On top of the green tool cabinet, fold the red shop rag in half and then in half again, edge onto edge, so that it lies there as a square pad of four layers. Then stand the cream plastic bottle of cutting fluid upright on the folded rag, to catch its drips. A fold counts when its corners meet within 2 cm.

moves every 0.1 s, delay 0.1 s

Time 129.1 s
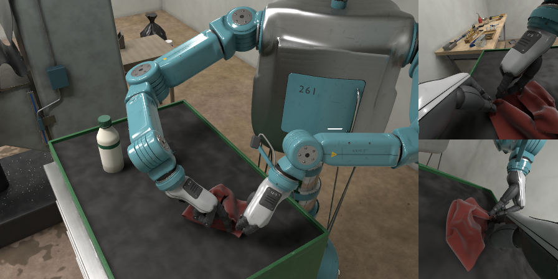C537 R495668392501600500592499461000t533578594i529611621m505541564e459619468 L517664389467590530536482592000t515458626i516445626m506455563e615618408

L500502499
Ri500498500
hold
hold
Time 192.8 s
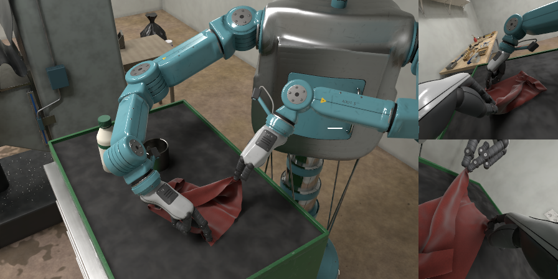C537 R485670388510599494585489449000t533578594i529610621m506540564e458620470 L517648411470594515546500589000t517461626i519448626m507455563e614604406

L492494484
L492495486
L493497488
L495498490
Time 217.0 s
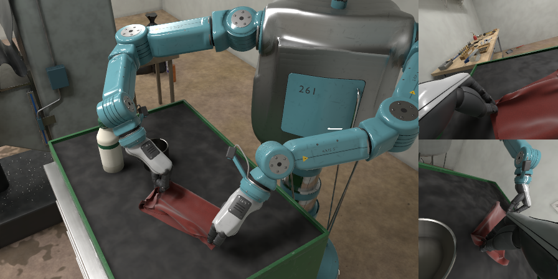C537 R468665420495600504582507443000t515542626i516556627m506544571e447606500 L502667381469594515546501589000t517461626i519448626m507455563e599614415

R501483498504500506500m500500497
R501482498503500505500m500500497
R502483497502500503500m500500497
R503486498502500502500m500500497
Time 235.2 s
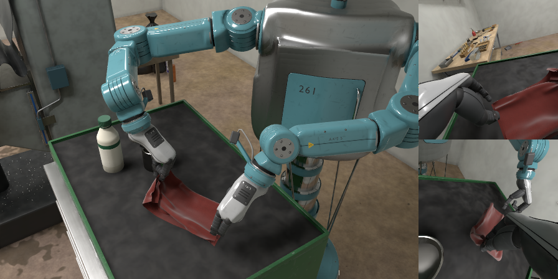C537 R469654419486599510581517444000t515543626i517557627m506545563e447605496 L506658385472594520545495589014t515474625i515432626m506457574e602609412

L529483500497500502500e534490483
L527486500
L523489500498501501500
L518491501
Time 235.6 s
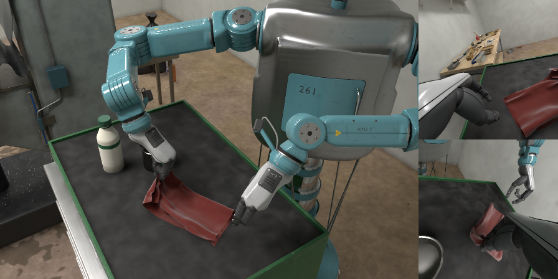C537 R469654419486599510581517444000t515543626i517557627m506545563e447605496 L517650384469594516545499589014t515474625i515432626m506457574e616605405

L514493501499500500500
L507496500
hold
hold
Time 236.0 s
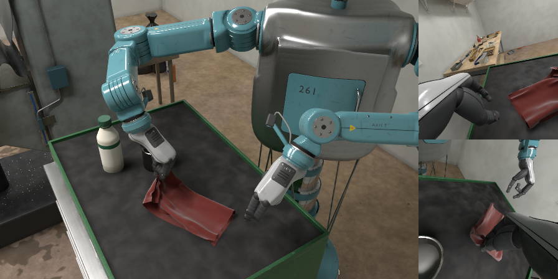C537 R469654419486599510581517444000t515543626i517557627m506545563e447605496 L522648385469594515546501589014t515474625i515432626m506457574e622604403

hold
hold
L492505502
L482510504
L473514505
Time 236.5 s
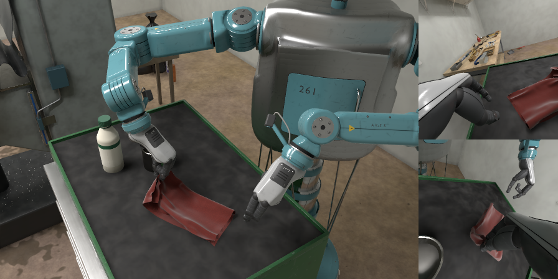C537 R469654419486598510581517444000t515543626i517557627m506545563e447605496 L521648385469594515546501589014t515474625i515432626m506457574e621604403

L467517506
L466521507
L469523506e468509517
L480523503
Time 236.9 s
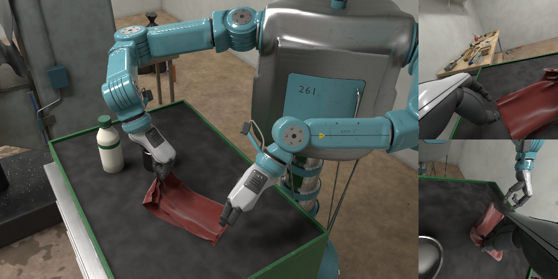C537 R469654419486598510581517444000t515543626i517557627m506545563e447605495 L508656387469594515546500589014t515474625i515432626m506457574e608609409

L492521501
L499516500
L500512499
L500508499
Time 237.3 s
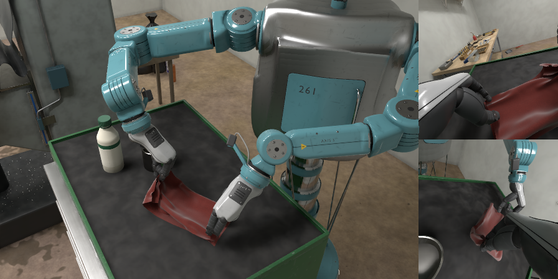C537 R469654419486598510581517444000t515543626i517557627m506545563e447605496 L503664388469594515546501589014t515474625i515432626m506457574e602612413

L500505500
L501503500
L501503499t500500499
Lt500500499
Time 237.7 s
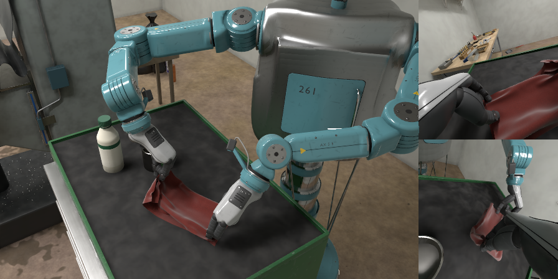C537 R469654419486599510581517444000t515543626i517557627m506545563e447605496 L503667388469594515546501589014t515474625i515432626m506457574e601614413

hold
L500502500
hold
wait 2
R503495497499499499500
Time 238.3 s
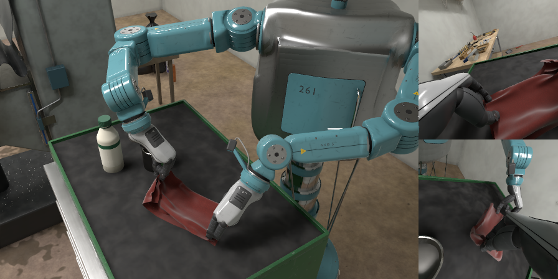C537 R469654419486599510581517444000t515543626i517557627m506545563e447605496 L503667388469594515546501589014t515474624i515433625m506457574e602614413

R507488493498498498500
R512483490497498496500e501497492
R515481488496497493500e501496491 Lt500499501
R519482486495496491500
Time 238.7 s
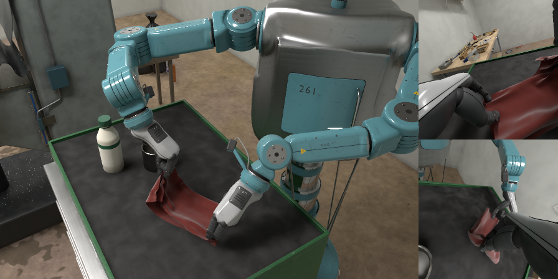C537 R473649416490599506583512445000t515543626i517557627m506545563e447605494 L503667388469594515546501589014t515474624i515433625m506457574e602614413

R520484486495496491500 Lt499499501
R519489486495497492500 Lt499500500
R517493488495497492500 Li500501500
R514496491496498493500
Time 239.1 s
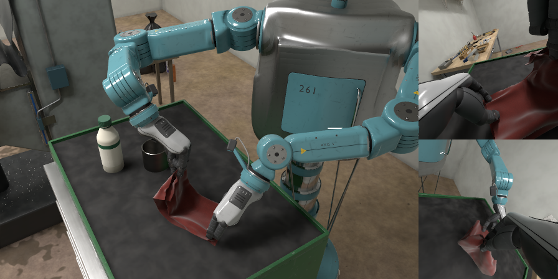C537 R482643410502600499586497450000t515543626i517557627m506545563e448605489 L503667388469594515546501589014t515473625i515432626m506457574e601614413

R510497493497499495500
R505499496
R502500499499499499500
hold
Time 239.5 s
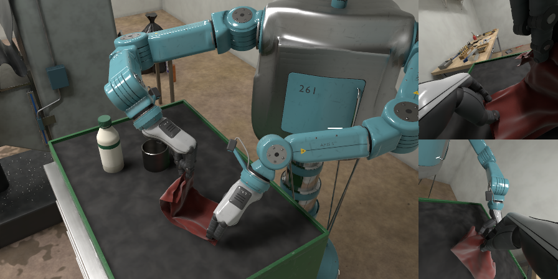C537 R485642407508600495587490451000t515543626i517557627m506545563e448606488 L503667388469594515546501589014t515473625i515433626m506457574e601614413

R500500500500500500500
Li499500499
Lt499500499
hold
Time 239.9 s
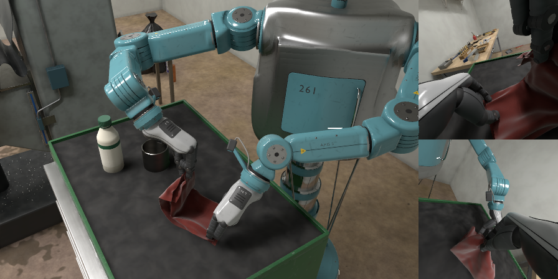C537 R486642407509599495587490452000t515543626i517557627m506545563e448606488 L503667388469594515546501589013t515473624i515434625m506457574e601614413

Li500499500
Lt499499500
Lt500495500i501503500m500500499
Lt500491499i501507499m500500497
Lt500490498i501509498
Lm500500497
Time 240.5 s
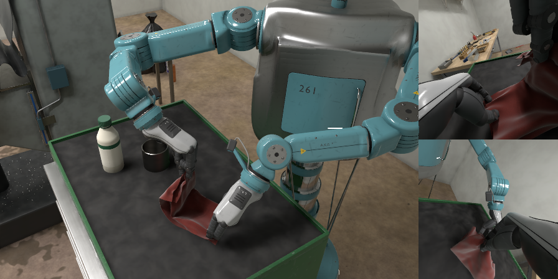C537 R486642407509600495587490452000t515543626i517557627m506545563e448606488 L503667388469594515546501589009t516470624i516436625m506457573e601614413

Li500503499m500500497
Lt500501501i500499501m500500497
Lt500503501i500497501m500500497
Li499496501m500500497
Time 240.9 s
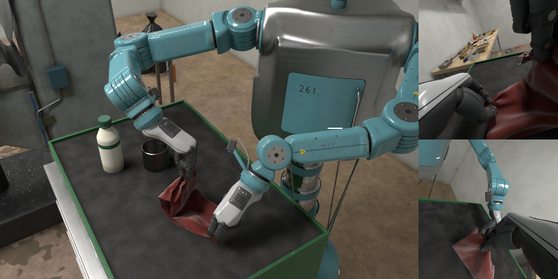C537 R486642407509599495587490452000t515543626i517557627m506545563e448606488 L503667388469594515546501589000t516464622i516441623m506457569e601614413

Lt499503501i499497501m500499499
Lt499503501m500500501
Lm500500503
Li500498501
Lm500500503
hold
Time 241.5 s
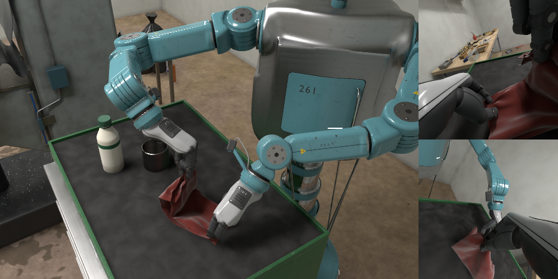C537 R486642407509600495587490452000t515543626i517557627m506545563e448606488 L503667388469594515546501589005t516467624i516437625m506457570e601614413

Lm500500502
hold
Lm500500501
Lm500500501
hold
hold
hold
hold
hold
hold
Lm500500501
Lt499502500
hold
hold
Lt500501501
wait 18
R503501497499500497500
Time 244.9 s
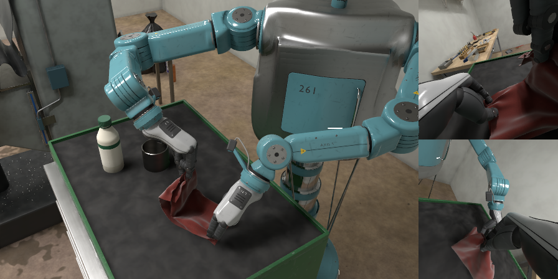C537 R486642407509600495587490452000t515543626i517557627m506545563e448606488 L503667388469594515546501589006t515468624i516437625m507457573e601614413

R508501494497499494500
R512502491495498490500
R515504490494498488500
R514505491494499489500
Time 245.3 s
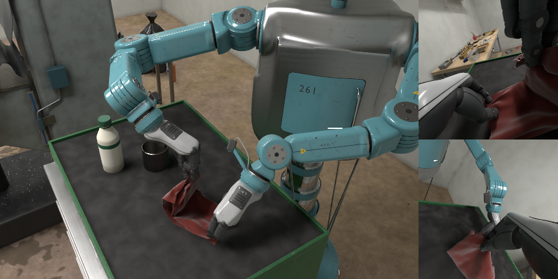C537 R489642405517598491587481454000t515543626i517557627m506545563e449608487 L503667388469594515546501589006t515468624i516437625m507457573e601614413

R512505492495499491500
R509505493496499492500
R507505495497499494500
R504503498498500497500
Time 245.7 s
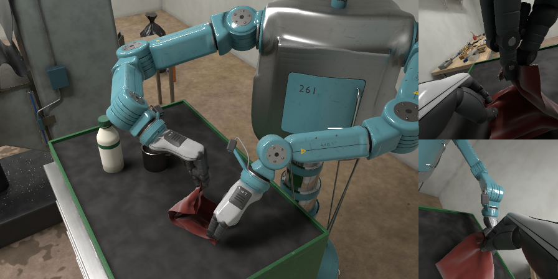C537 R495644401531594485584465457000t515543626i517557627m506545563e450612486 L503667388469594515546501589006t516468624i516437625m507457573e601614413

hold
hold
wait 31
L501502501
L501502502t499504500i499497500
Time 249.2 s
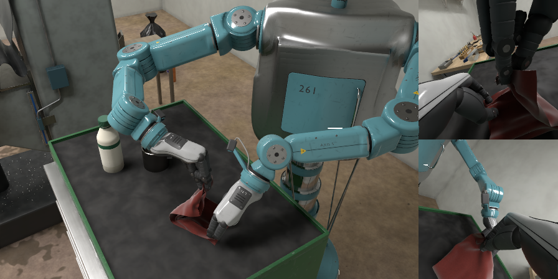C537 R496645401533593483583462458000t515543626i517557627m506545563e450613486 L503667388469594515546501589006t516468624i516437625m507457573e601614413

L501502503t499507500i499495500m500500501
L501501503t499509500i499494500
L501498502t500508500i500494500
L502493501t500507500i500495500
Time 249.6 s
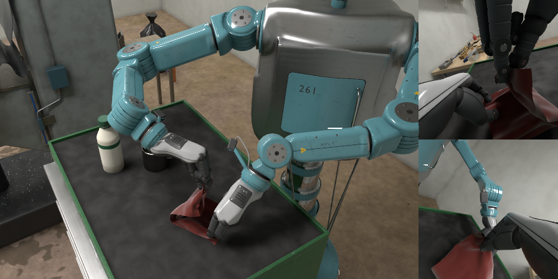C537 R496645401534593483583462458000t515543626i517557627m506545563e450613486 L503667389469594515546501589012t515472624i515433625m507457574e602614413

L503485501
L507479502t500501500i500499500
L520479500t500499500i500501500e523488486
L535481498e536488481
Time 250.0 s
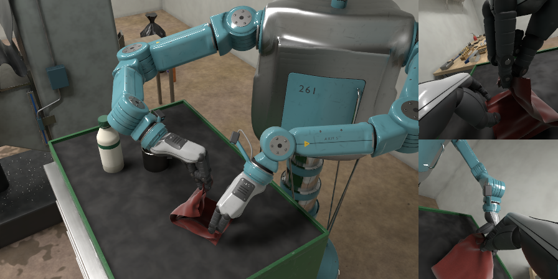C537 R496645401534593483583462458000t515543626i517557627m506545563e450613486 L505661390469594515546501589021t515478624i515428625m507457574e604611411

L543484497e543491482
L543484497e544492485
L538487498e539492489
L533489498
